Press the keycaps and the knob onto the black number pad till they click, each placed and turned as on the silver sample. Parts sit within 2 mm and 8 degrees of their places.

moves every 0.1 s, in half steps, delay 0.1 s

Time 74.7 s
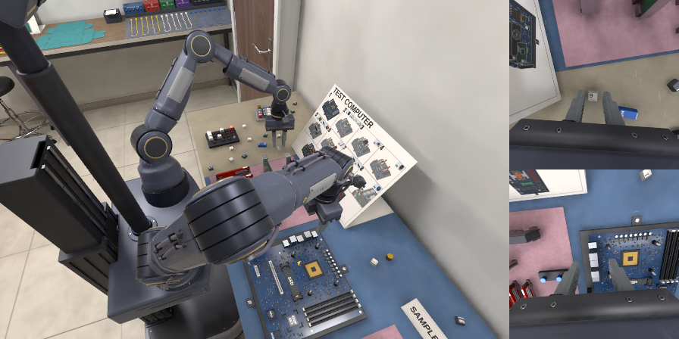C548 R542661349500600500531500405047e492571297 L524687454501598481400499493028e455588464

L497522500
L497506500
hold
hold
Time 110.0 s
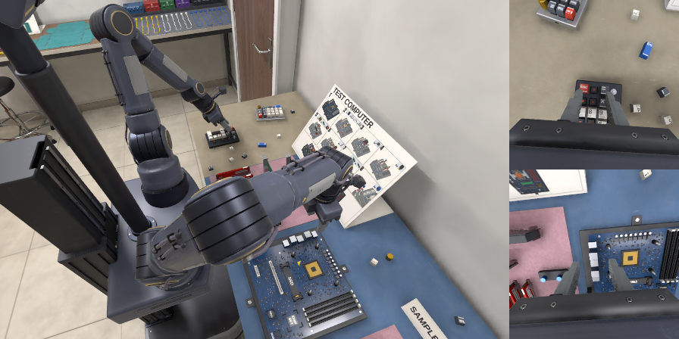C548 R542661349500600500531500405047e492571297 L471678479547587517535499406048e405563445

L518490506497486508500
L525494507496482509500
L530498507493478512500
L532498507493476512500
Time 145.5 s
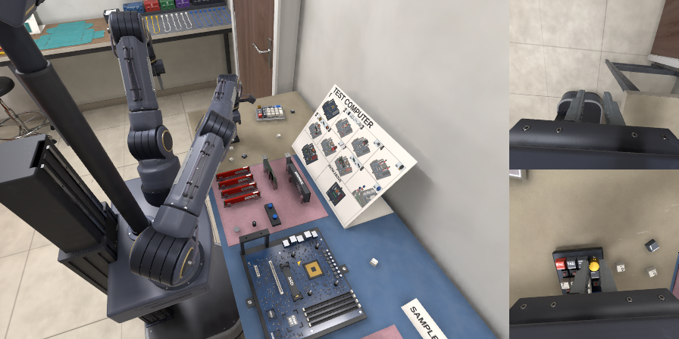C548 R476681470500600500531500405016e473614392 L385661528500600500595500531029e407571459

R498504496
hold
hold
R498500496
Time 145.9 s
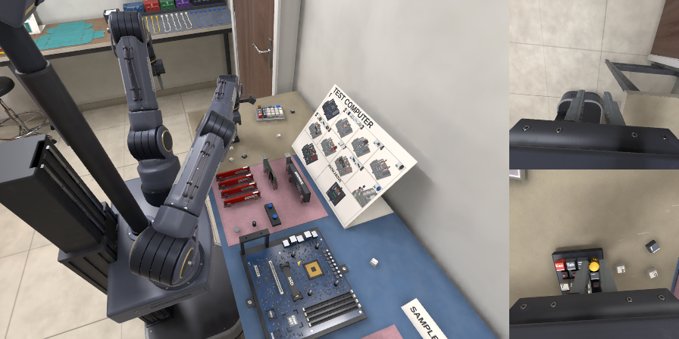C548 R476682470500600500531500405016e473614392 L385661528500600500595500531029e407571459

R497496498
hold
R500496497
R500498497
R500502497
R498504496
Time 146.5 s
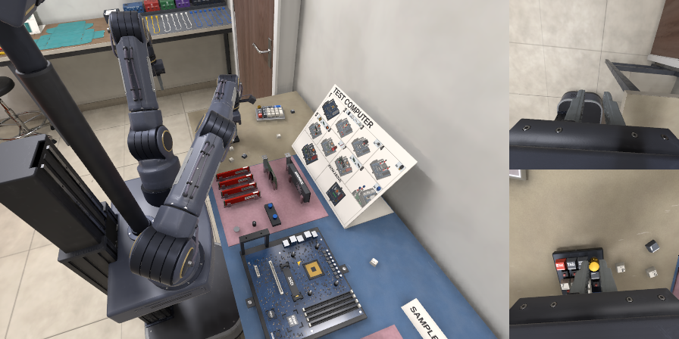C548 R476682470500600500531500405016e473614392 L385661528500600500595500531029e407571459

R500504497
hold
hold
R498504496
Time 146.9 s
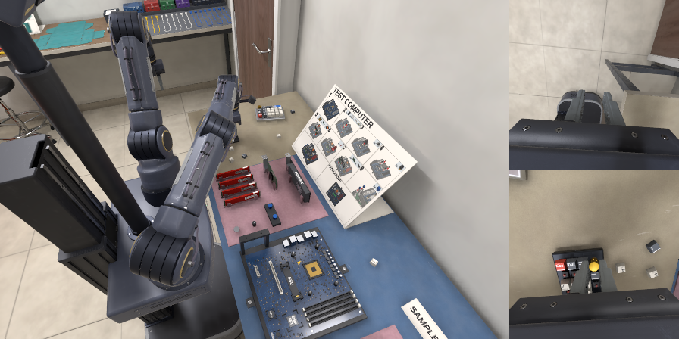C548 R476682470500600500531500405016e473614392 L385661528500600500595500531029e407571459

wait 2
R498500496
R498496496
R498494496
hold
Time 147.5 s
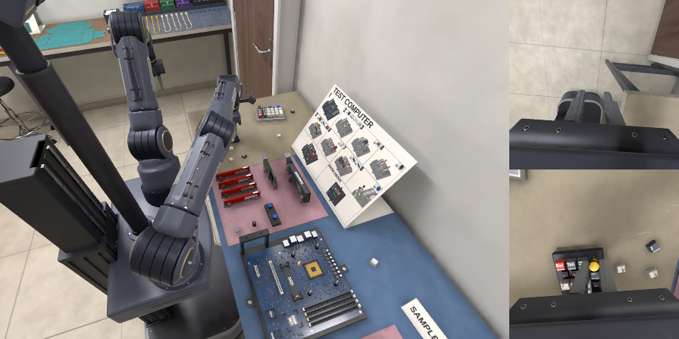C548 R476681470500600500531500405016e473614392 L385661528500600500595500531029e407571459

R500500497
R500502497
R500504497
R498504496
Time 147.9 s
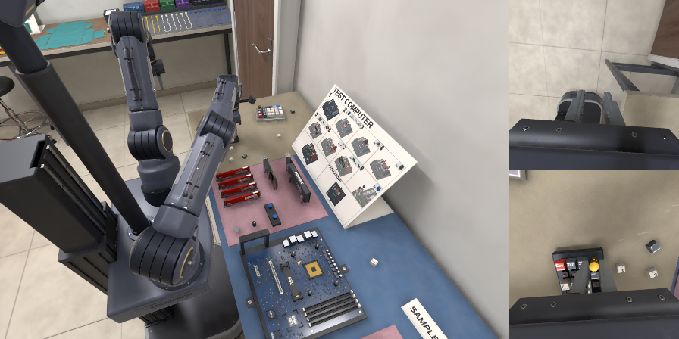C548 R476682470500600500531500405016e473614392 L385661528500600500595500531029e407571459

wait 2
R498500496
R498496496
R498494496
R498496496
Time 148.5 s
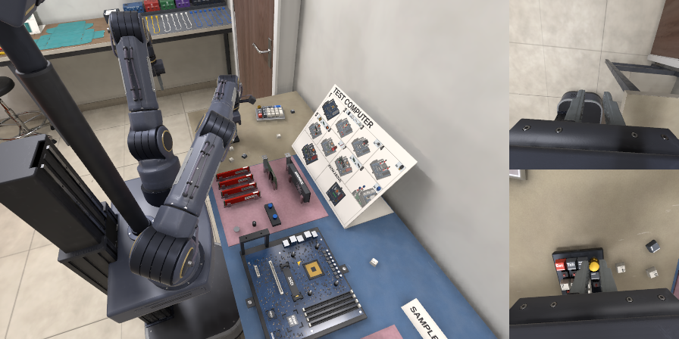C548 R476681470500600500531500405016e473614392 L385661528500600500595500531029e407571459

R497500498
R500504497
R500506497
R500508497
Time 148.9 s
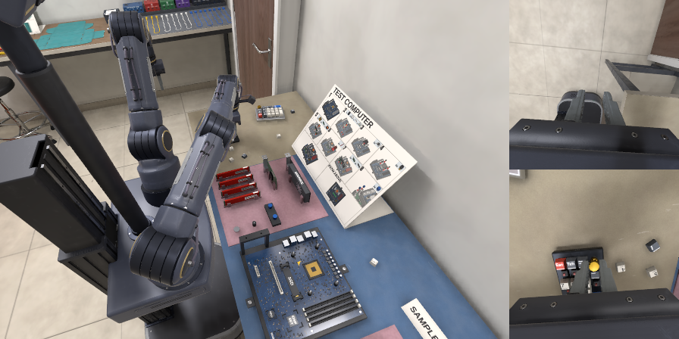C548 R476682470500600500531500405016e473614392 L385661528500600500595500531029e407571459

R500510497
hold
hold
hold
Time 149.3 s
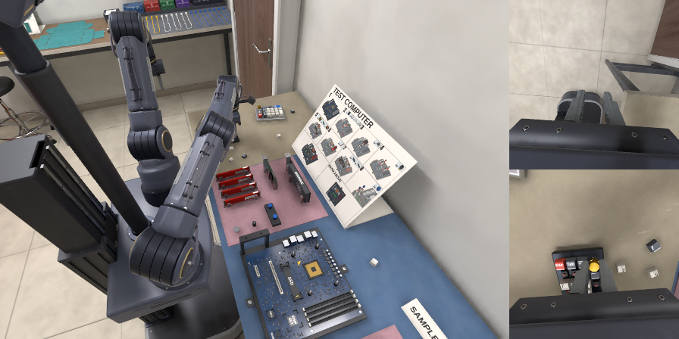C548 R476682470500600500531500405016e473614392 L385661528500600500595500531029e407571459

R500510497
R498510496
R498510496
hold
hold
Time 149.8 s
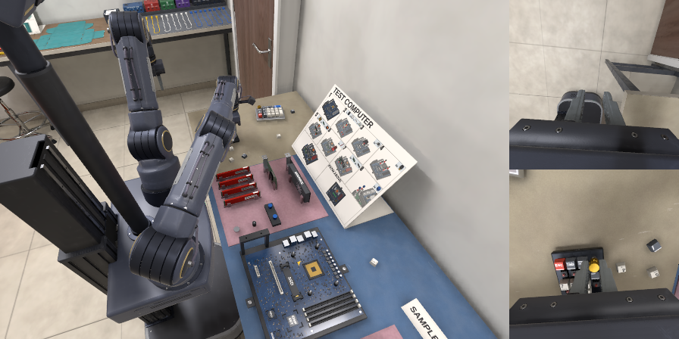C548 R475683470501600500531500405016e473614392 L385661528500600500595500531029e407571459

hold
R498500496499500502514
R498498496499500502511
hold
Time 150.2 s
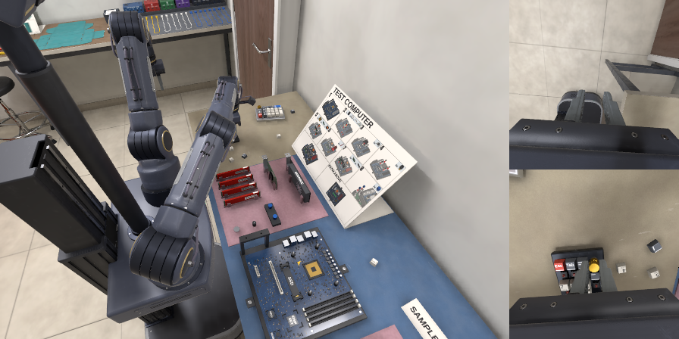C548 R475683470500600500531500405016e473614392 L385661528500600500595500531029e407571459

hold
R500498497
hold
hold
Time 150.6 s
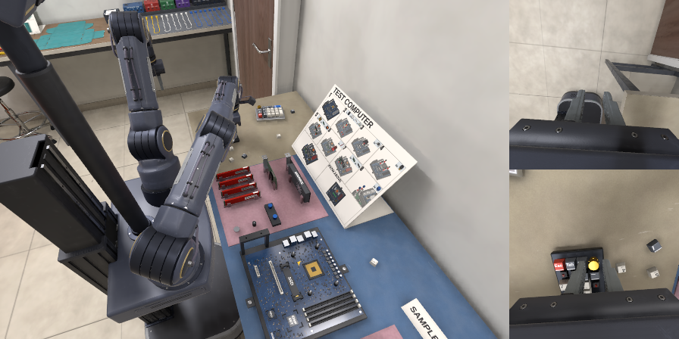C548 R476683470500600500531500405027e473614392 L385661528500600500595500531029e407571459

hold
R498488496
R500480493
R507480480
R511492468
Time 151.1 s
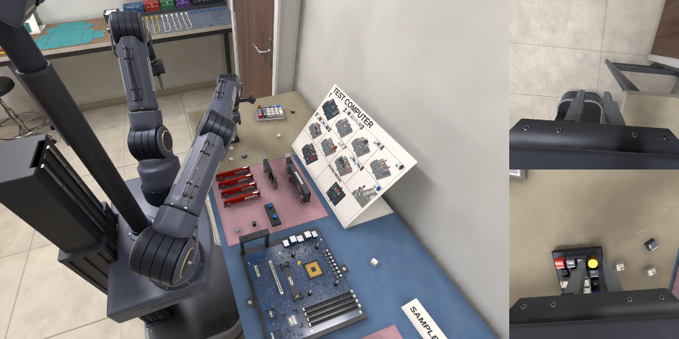C548 R476680469500600500531500405027e474611391 L385661528500600500595500531029e407571459

R508504476
R503512490
R498512496
hold
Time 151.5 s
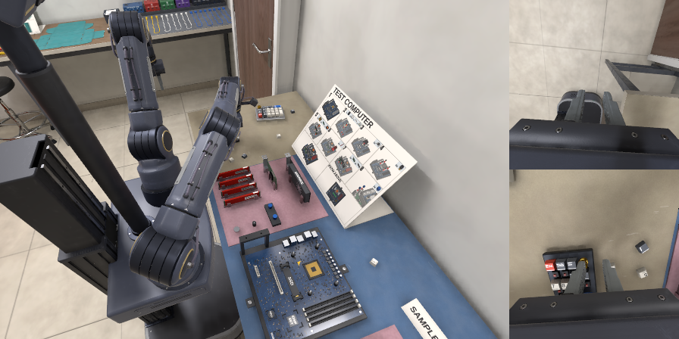C548 R477681466500600500531500405027e477609389 L385661528500600500595500531029e407571459

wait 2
R497494498500500500504
R499484494
R509460484500502500500
R525440467500508500500
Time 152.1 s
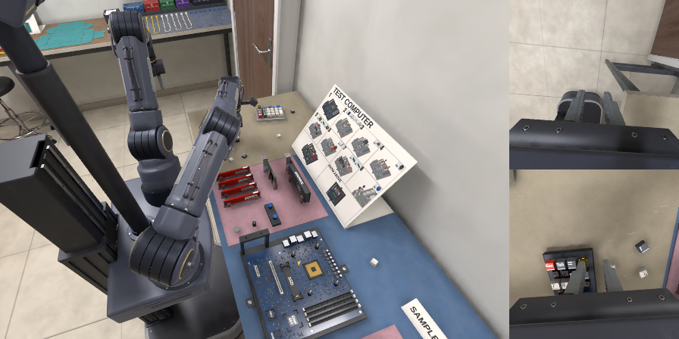C548 R478679465500600500530500405027e477606387 L385661528500600500595500531029e407571459

R550422438500514503497e546436442
R572418409499520504500e563426417
R580448395499524504500e563434410
R581480393499526504500e558448411
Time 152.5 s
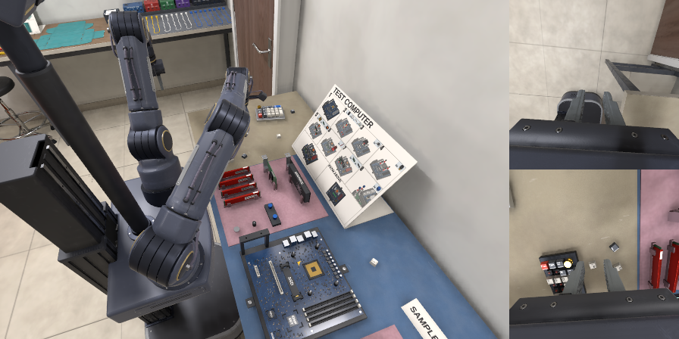C548 R487666454498600500522500402028e485595376 L385661528500600500595500531029e407571459

R580496395498526506500e553462414
R582498396499524504500e546468417
R584498393499524504500e540472415
R582498396499524504500e533478417
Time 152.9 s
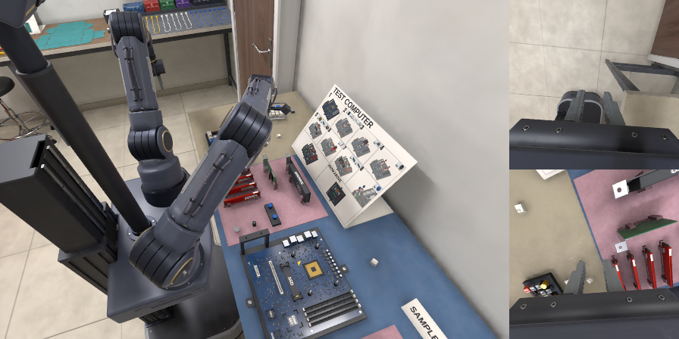C548 R507664430495600501501501400028e499583352 L385661528500600500595500531029e407571459

R580498398499524504500e527484422
R579498397499524504500e523486424
R580498395499524504500e520490425
R580498398499524504500
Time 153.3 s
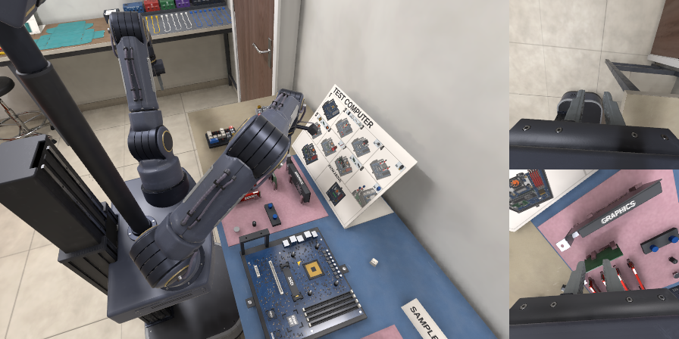C548 R524663408491600502483500401028e504580335 L385661528500600500595500531029e407571459

R580500398500524503500
R580500398500524503500
R580498398502524504500
R583498397502526504500
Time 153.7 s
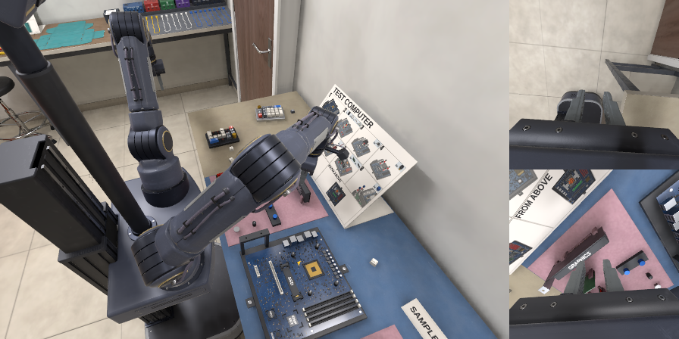C548 R542663386489599504466500406028e506580321 L385661528500600500595500531029e407571459

R580498398502524504500
R583498395500524503500e518518453
R583500395500524503500
R582508396502524504500
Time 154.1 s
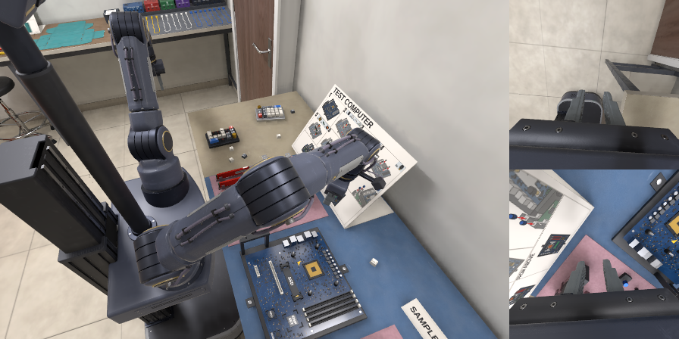C548 R559663365487599507449500414028e509583312 L385661528500600500595500531029e407571459

R582538396502524504500
R581574393503526502500
R574586403503524502500
R568580411502522501500
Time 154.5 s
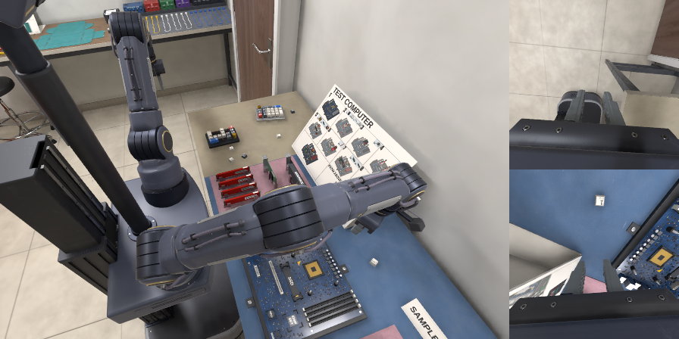C548 R576674343486598512435500424028e517594305 L385661528500600500595500531029e407571459

R546562442500514500500
R524548468500508500500
R508540489
R501534496
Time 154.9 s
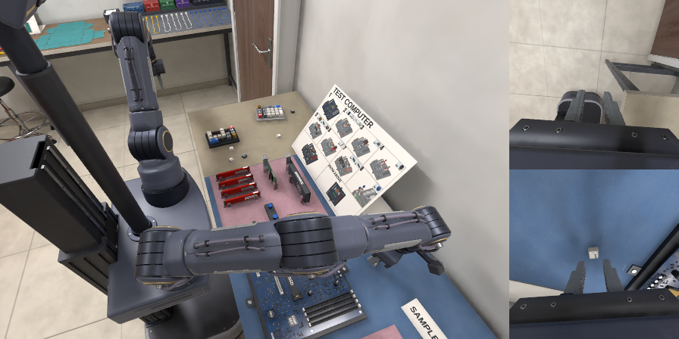C548 R585686333486598514428499431028e522604304 L386661528500600500595500531029e407571459

R498522499
hold
hold
hold
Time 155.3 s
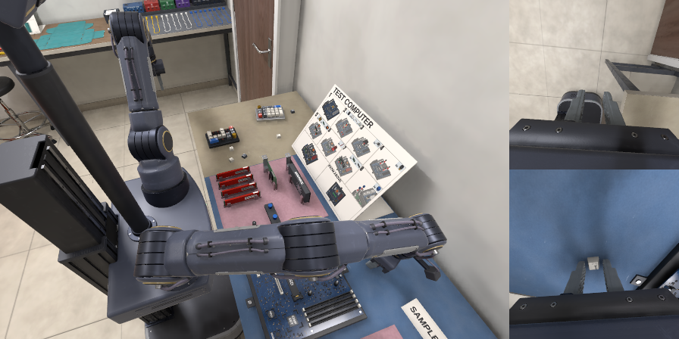C548 R585690332486598514428499431028e523605304 L385661528500600500595500531029e407571459

hold
hold
R497500500
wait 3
R498498499500500500488
hold
hold
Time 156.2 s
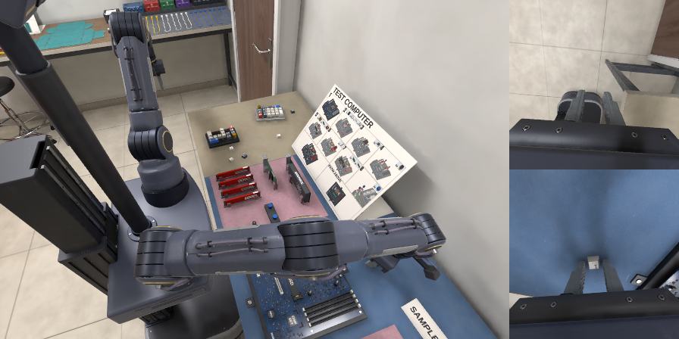C548 R585690333486598513428499431028e523605304 L385661528500600500595500531029e407571459

hold
hold
hold
R500488497
R501470498e495494494
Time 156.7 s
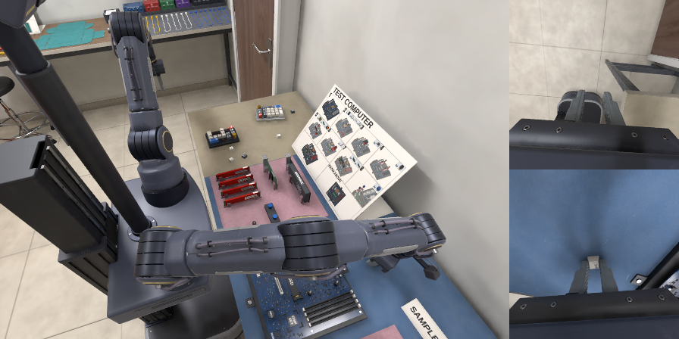C548 R585690333486598513428499431018e523604304 L385661528500600500595500531029e407571459

R498452506
R487442520
R470426553
R450414585
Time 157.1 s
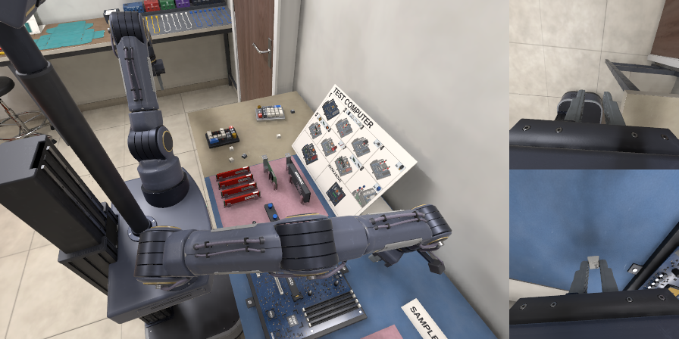C548 R584680336486598513428499431018e520598305 L386661528500600500595500531029e407571459

R435416609500492500500
R430434612500480500500
R429460609502458501500
R429482609502432501500
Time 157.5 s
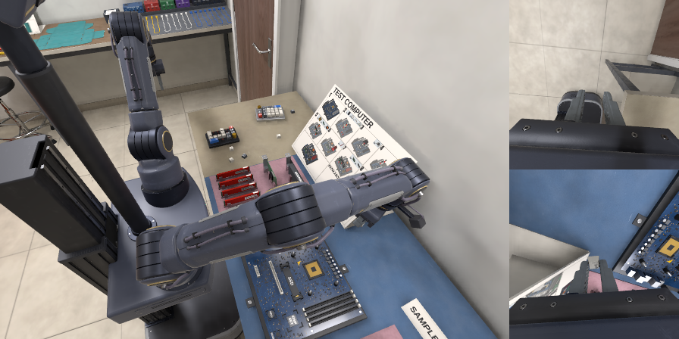C548 R571664358486598512435500424018e513588314 L385661528500600500595500531029e407571459

R428496608500412500500e506508555
R424500606500406500500e507514560
R421500603502406501500
R421500601502408501500
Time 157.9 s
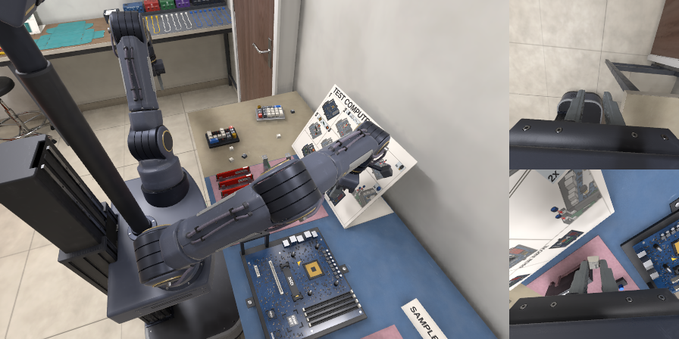C548 R557663379481598503484500401018e514589323 L386661528500600500595500531029e407571459

R420498602500406500500
R420498598500408500500
R416498597500406500500
R416498594503408500500
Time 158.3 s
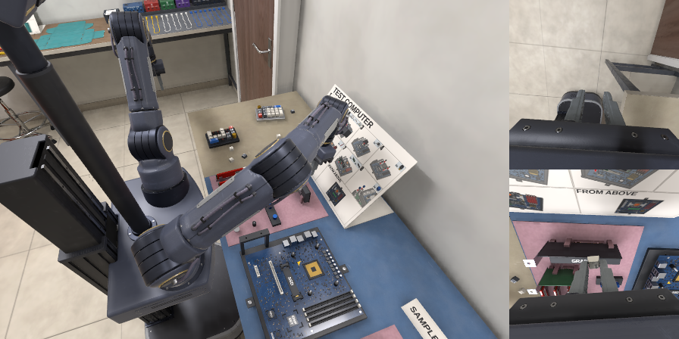C548 R539663403484598489557500418018e511592343 L385661528500600500595500531029e407571459

R413498595503406500500e473520582
R411500593500406500500e467524583
R407500593500404500500e459522584
R408498588501408498500e449518580
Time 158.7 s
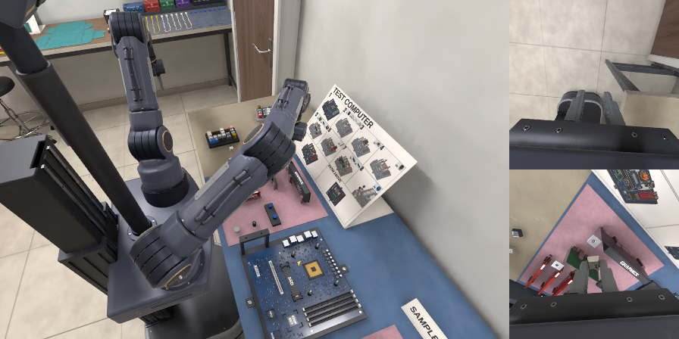C548 R520663424495598481597500474018e504596361 L385661528500600500595500531029e407571459

R407498585501408498500e445520576
R405498586500406500500
R403498584500406500500
R401500583502406501500
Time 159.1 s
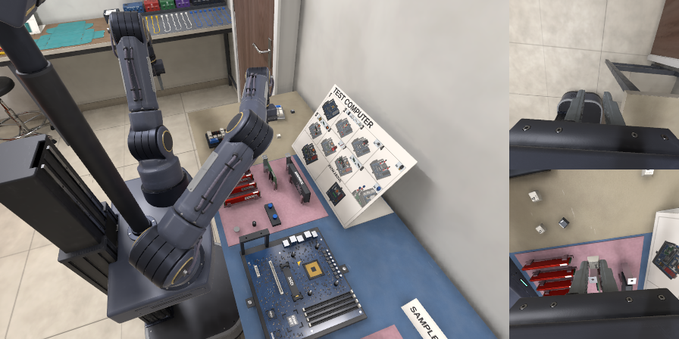C548 R501663442508598482591500540018e491601376 L385661528500600500595500531029e407571459

R399500584503406500500
R397498582503404500500
R395508578501404498500
R393526577500406500500
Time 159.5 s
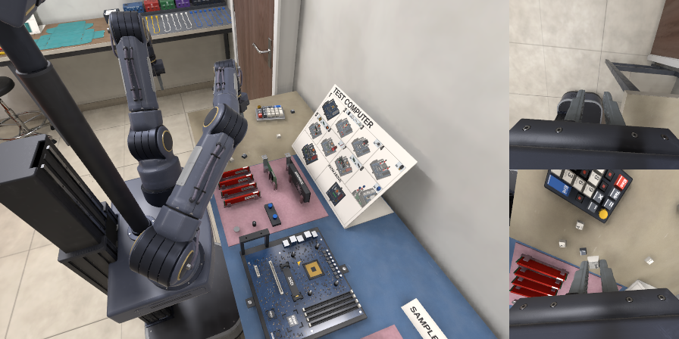C548 R480663460517598492545500589018e475606388 L385661528500600500595500531029e407571459

R396546574500408500500
R402562569503414500500
R423564552503432500500
R453554529502458501500
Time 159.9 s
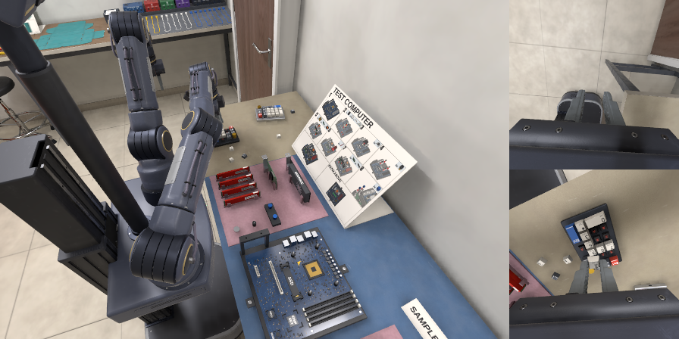C548 R458674476519598503482500598018e458618397 L385661528500600500595500531029e407571459

R478534513502480501500
R493514502
R498502499
hold
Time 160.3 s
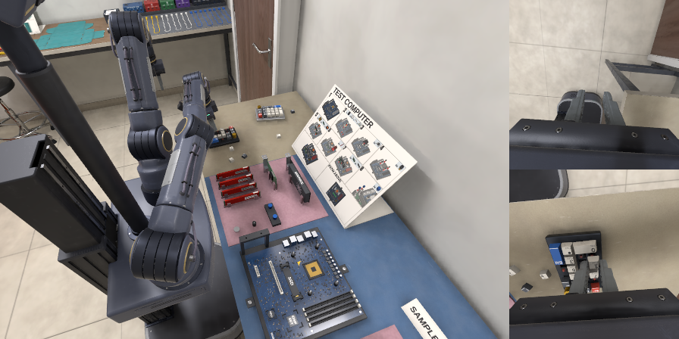C548 R454681479518598506469500595018e456621398 L385661528500600500595500531029e407571459

hold
R500500493
R502504491
R500514493
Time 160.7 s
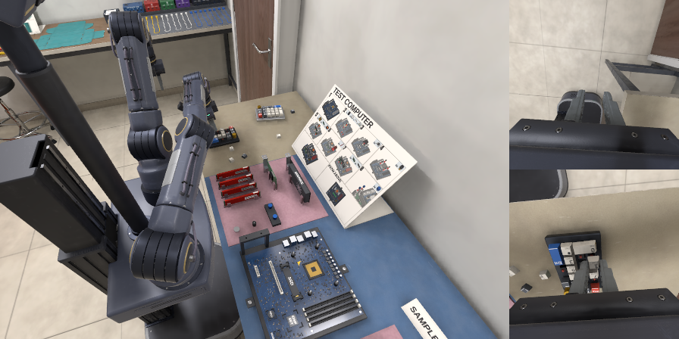C548 R454681479518598506469500595018e458620397 L385661528500600500595500531029e407571459

R498520496
R498514496
hold
hold
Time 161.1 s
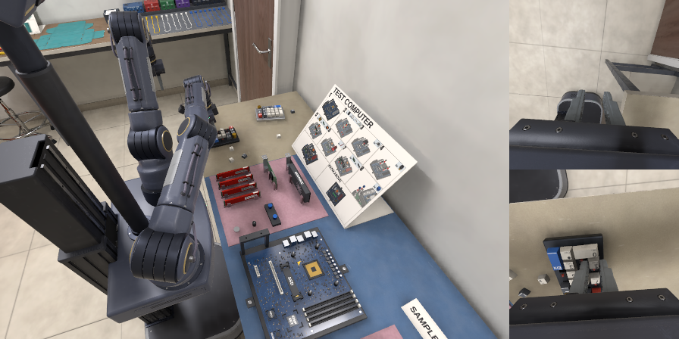C548 R454684478518598506469500595018e458621398 L385661528500600500595500531029e407571459

hold
hold
R499500494
hold
hold
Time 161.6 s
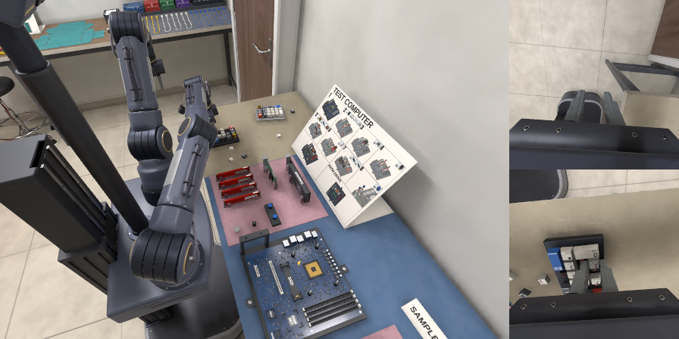C548 R454684478518598506469500595018e459621397 L385661528500600500595500531029e407571459

hold
R500498497500500500510
hold
hold
hold
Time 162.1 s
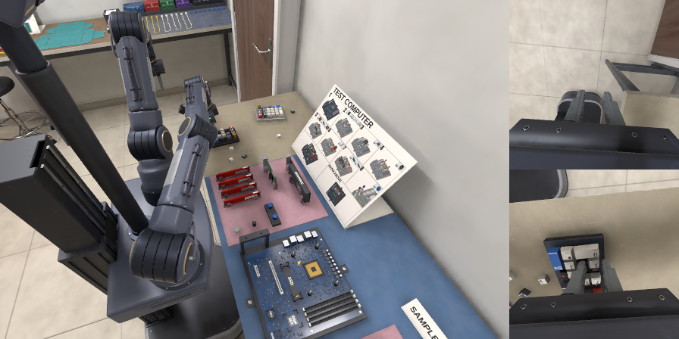C548 R454684478518598506469500595028e459621397 L385661528500600500595500531029e407571459

R499492494
R500482493
R504478485e515486497
R511482473e537474488
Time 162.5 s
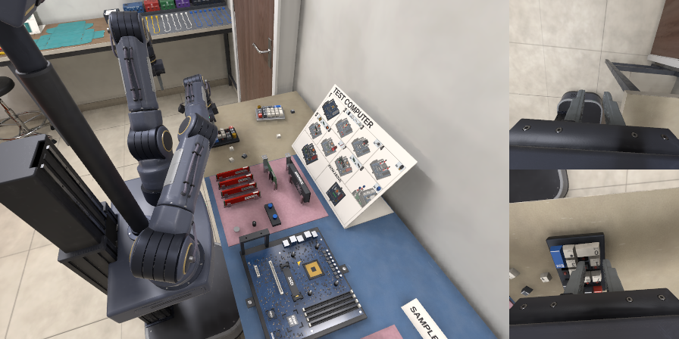C548 R455682477518598506469500595028e460619397 L385661528500600500595500531029e407571459

R512494471e538476486
R506510482
R499516492
hold
